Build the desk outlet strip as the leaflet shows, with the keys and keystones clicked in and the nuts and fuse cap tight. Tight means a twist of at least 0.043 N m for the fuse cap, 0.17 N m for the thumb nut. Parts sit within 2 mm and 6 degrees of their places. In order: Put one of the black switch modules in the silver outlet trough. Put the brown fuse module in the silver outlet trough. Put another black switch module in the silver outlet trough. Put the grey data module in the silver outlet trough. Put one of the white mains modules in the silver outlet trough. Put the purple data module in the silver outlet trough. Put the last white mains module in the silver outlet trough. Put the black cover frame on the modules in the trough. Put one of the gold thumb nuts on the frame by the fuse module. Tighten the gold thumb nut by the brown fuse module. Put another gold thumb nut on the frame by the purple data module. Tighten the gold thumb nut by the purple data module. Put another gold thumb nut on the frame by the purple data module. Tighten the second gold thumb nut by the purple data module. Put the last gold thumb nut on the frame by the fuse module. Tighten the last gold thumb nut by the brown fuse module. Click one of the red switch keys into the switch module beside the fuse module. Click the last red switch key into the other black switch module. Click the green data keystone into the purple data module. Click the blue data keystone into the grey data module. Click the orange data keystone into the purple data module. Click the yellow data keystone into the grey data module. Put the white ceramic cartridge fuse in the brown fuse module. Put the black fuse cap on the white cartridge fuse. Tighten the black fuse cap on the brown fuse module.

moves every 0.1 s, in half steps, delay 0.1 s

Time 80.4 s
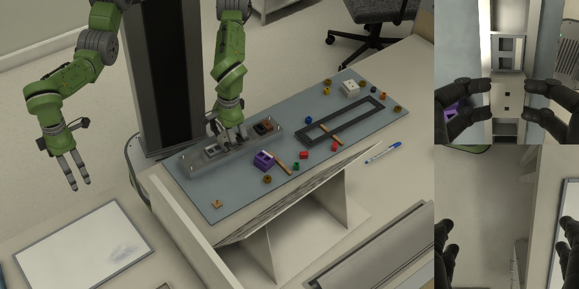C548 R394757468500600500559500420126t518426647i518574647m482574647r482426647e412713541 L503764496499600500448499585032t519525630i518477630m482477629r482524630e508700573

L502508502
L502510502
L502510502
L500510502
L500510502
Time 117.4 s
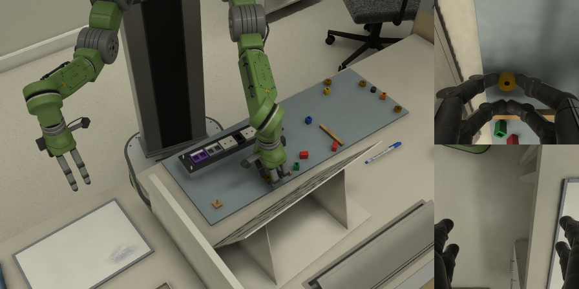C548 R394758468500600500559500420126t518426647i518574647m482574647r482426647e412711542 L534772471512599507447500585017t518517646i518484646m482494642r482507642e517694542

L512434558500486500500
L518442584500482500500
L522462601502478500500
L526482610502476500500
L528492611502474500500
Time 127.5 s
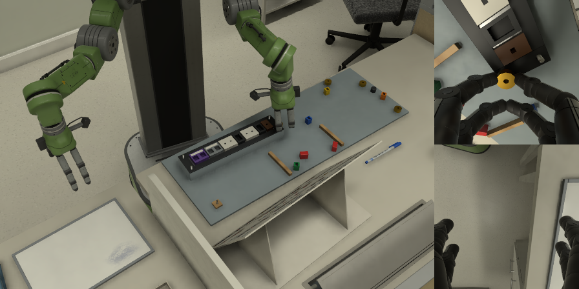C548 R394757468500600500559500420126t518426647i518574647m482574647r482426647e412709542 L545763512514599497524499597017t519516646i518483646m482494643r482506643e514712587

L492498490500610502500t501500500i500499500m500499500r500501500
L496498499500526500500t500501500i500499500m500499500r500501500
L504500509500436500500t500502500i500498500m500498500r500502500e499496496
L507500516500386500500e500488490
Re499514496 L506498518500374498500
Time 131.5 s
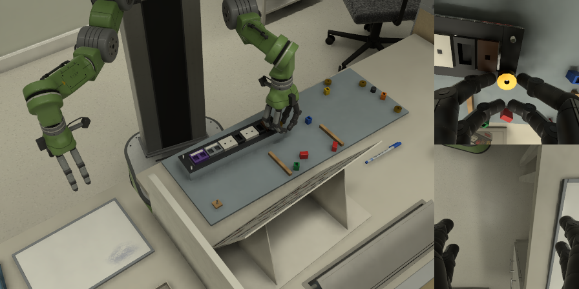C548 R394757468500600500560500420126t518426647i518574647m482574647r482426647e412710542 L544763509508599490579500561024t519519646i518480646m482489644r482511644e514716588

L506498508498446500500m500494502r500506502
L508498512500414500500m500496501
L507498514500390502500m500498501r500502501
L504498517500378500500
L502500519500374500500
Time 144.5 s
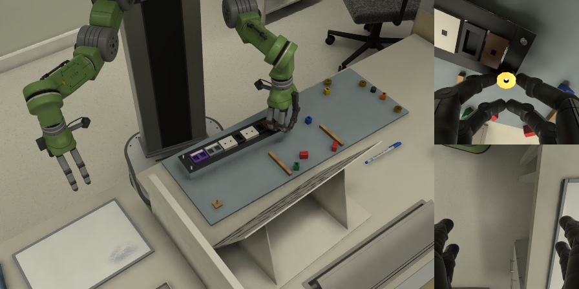C548 R394758468500600500560500420126t518426647i518574647m482574647r482426647e412710542 L545764511511599492553500585021t518518646i518481646m482492644r482507644e514714588

L502498519500374500500
L498498518500374500500t500498501i500502501m500493503r500507503
L494498517500374500500t500497501i500504501
L493500515500392500500i500504500
L499498504500472500500t500497498i500505498m500503499r500496499
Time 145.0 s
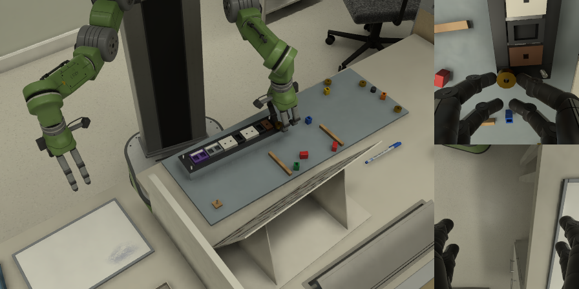C548 R394757468500600500559500420126t518426647i518574647m482574647r482426647e412710542 L545764515512599507448500585022t518518647i518480647m482487646r482513646e515707584

L505498495500562500500t500493496i500511495m500512495r500488495
L507500489500614500500t500492496i500511495m500513495r500487495
L505498487500626500500t500491497i500512495m500510496r500490496
L501498486500626500500t500490496i500515494m500509496r500491496
L497498487498626500500t500492497i500512496m500507497r500493497
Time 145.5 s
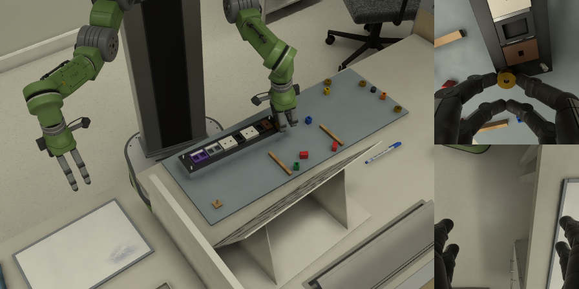C548 R394757468500600500560500420126t518426647i518574647m482574647r482426647e412710542 L546764513514599500499500600018t519516646i518482646m482493643r482506643e514710586

L492498488498626500500t500498499i500504499m500502499r500498499
L492498490500608500500t500501500i500499500m500499500r500501500
L498498500500526500500t500502500i500499500m500498500r500502500
L504498509500438500500t500502500i500498500m500498500r500502500
L505500515500388500500r500502500
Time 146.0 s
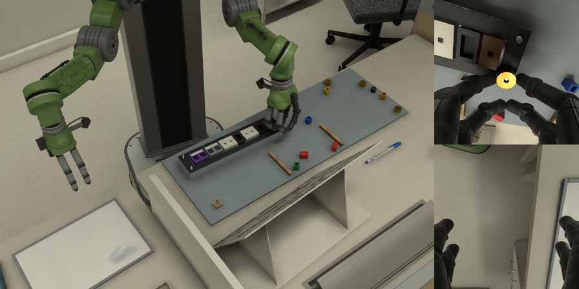C548 R394757468500600500559500420126t518426647i518574647m482574647r482426647e412710542 L545764510511599491560500580022t519518646i518480647m482492643r482507644e514713588

L504500517500376500500m500499500
L502500519500374502500i500501500m500493502r500508502
L498498518500374500500t500498501i500503500m500493503r500507503
L494498517500374500500t500496501i500505500
L493498515500390500500t500498499i500504499m500502500r500497500
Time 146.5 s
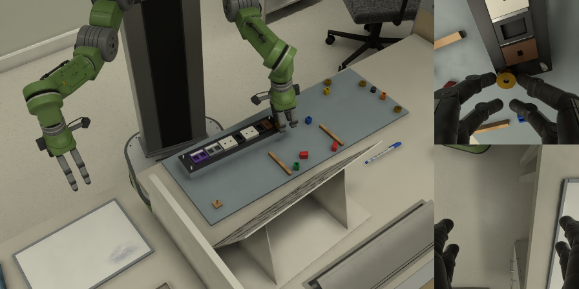C548 R394757468500600500559500420126t518426647i518574647m482574647r482426647e412710542 L545764515513599506457500591022t519518647i518481647m482486646r482514646e515705584

L499498506500472500500t500493497i500512496m500512496r500488496
L505500495500564500500t500488494i500519492m500519492r500481492
L507500489500614500500
L505498487500624500500t500490496i500516493m500508496r500492496
L501498486500626500500t500490496i500517493m500509496r500491496
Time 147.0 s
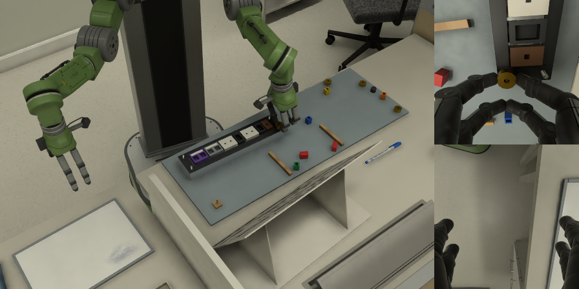C548 R394757468500600500560500420126t518426647i518574647m482574647r482426647e412710542 L546764514514599503476500597018t519516646i518483646m482494643r482506643e514708586

L497498485500626500500t500492497i500513495m500507497r500493497
L492498488500626500500t500497499i500504499m500502499r500498499
L492498490500618502500t500501500i500499500m500499500r500501500
L493498494500576502500t500501500i500499500m500499500r500501500
Lt500502500i500499500m500498500r500502500e502532498
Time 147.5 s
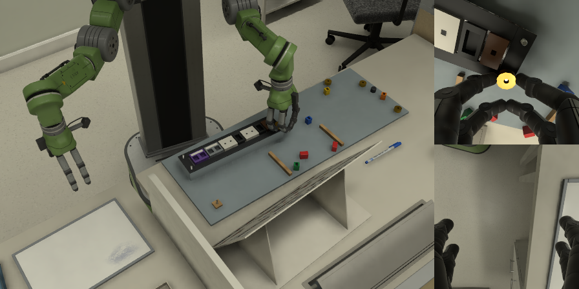C548 R394757468500600500559500420126t518426647i518574647m482574647r482426647e412710542 L544764510509599490573500568021t519518646i518481647m482493643r482507644e514712588

L500498502498504500500
hold
L502500502500500500500
L502500502500492500500t500499500
L505498507500452500500t500498500
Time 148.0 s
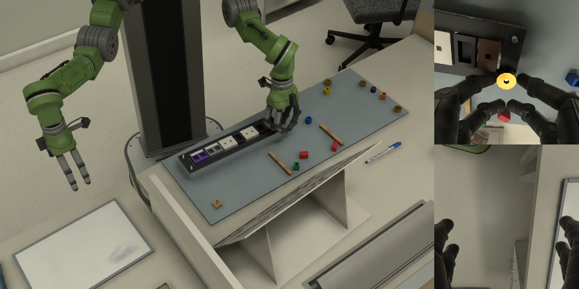C548 R394757468500600500559500420126t518426647i518574647m482574647r482426647e412710542 L544764510509599489577500564023t519519646i518480647m482491643r482508644e514714588

L506498512500408500500
L507498516502384500500
L504498517502376500500
L502498517500374498500i500502500
L498500518500374498500i500503499m500496502r500503502
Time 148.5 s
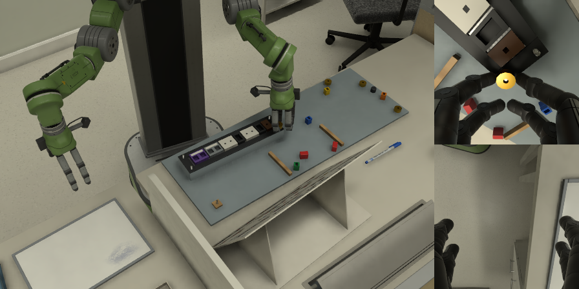C548 R394757468500600500560500420126t518426647i518574647m482574647r482426647e412710542 L546764513513599500501500600022t519518646i518480647m482491643r482508644e514708585

L494500517500376500500t500494498i500511496m500504499r500496499
L493498515500392500500t500489496i500517493m500511496r500489495
L499498506500472500500t500487495i500519492m500515493r500485493
L505498495498562500500t500487495i500519493m500512495
L507498489498612500500
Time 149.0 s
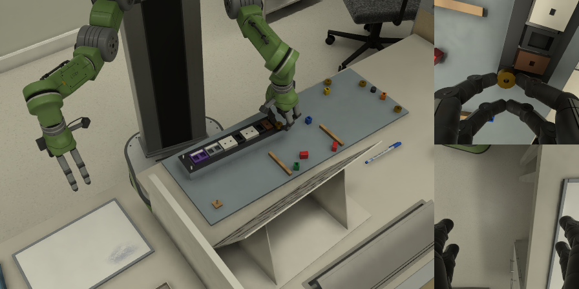C548 R394758468500600500560500420126t518426647i518574647m482574647r482426647e412710542 L545764515511599509439499579017t519516646i518483646m482494643r482505643e515705584

L505498487500624500500
L501498486500626500500r500489495
L497498485500628500500t500492497i500514495m500507497r500492497
L493498486500626500500t500497499i500505499m500503499r500497499
L492498490500608500500t500501500i500499500m500499500r500501500
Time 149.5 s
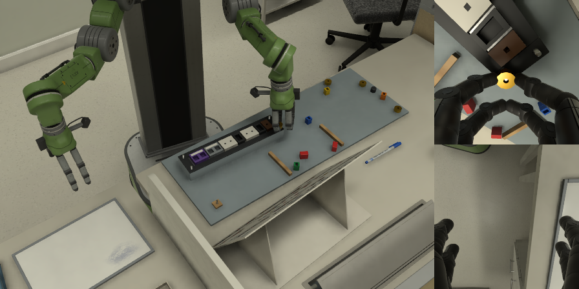C548 R394757468500600500560500420126t518426647i518574647m482574647r482426647e412710542 L546764512513599496532500595017t519516646i518482646m482494643r482506643e514710587

L498498500500526500500t500501500i500499500m500499500
L504500509500438500500t500502500i500498500m500498500r500502500
L507500516500388500500
L504500517500376500500
L502498519500374500500i500499499
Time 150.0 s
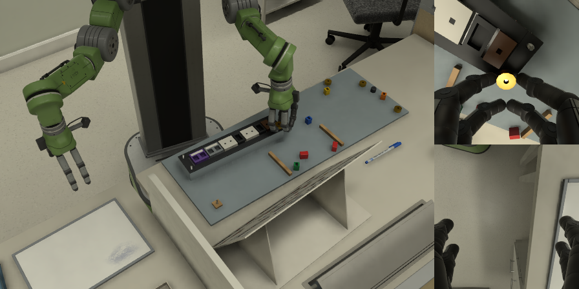C548 R394757468500600500559500420126t518426647i518574647m482574647r482426647e412710542 L545764512513599497523500597023t519519646i518480647m482492644r482508644e514708587

L498498518500374500500t500498501i500503500m500493503r500507503
L494498517500376500500t500499500m500495502r500505502
L493498513500392500500t500495498i500509497m500504499r500496499
L499498504500472500500t500491496i500516494m500514494r500486494
L505500495500562500500t500488495i500519492m500518492r500482492
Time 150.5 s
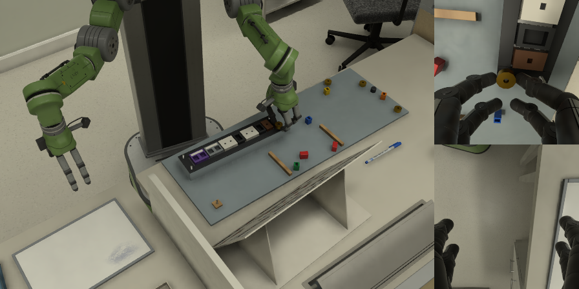C548 R394757468500600500559500420126t518426647i518574647m482574647r482426647e412710542 L544764516509599510430499572019t519517646i518482646m482490645r482510645e515702583

L507500489498614500500i500517493m500513494r500487494
L505498489498624500500t499488496i500517494m500512495r500488495
L501498488500626500500
L497500487500626500500t500491497i500514495m500509496r500491496
L495500487500624500500t500498499i500505498m500503498r500497498
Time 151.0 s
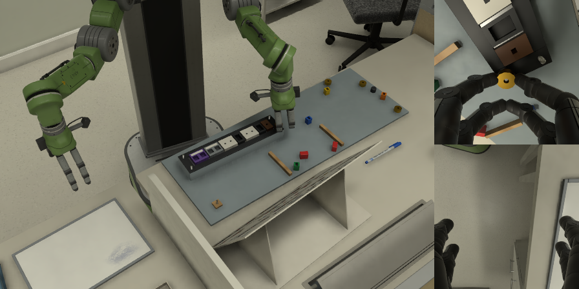C548 R394757468500600500559500420126t518426647i518574647m482574647r482426647e412710542 L546764512513599498521500598017t518515646i518482646m482494644r482505644e514709587

L492500490500608500500t501501500i500500499m500500499r500501500
L498500500500528500500t500502500i500499500m500499500
L504498509500438500500t500502500i500499500m500498500r500502500
L507498516500388500500
L504498517500376500500
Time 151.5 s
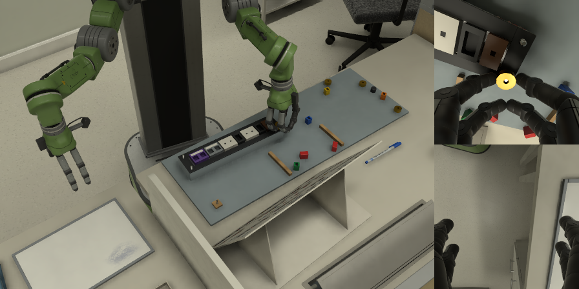C548 R394757468500600500559500420126t518426647i518574647m482574647r482426647e412710542 L545764511512599494543500590022t519518646i518481646m482492644r482508644e514708587

L502500517500374500500
L498500518500374500500t500499501i500499500m500493503r500507503
L494498517500376500500t500499500i500502499m500496502r500504502
L493498515500392498500t500495498i500509497m500503499r500497499
L499498504500474498500t500490496i500517494m500514494r500486494
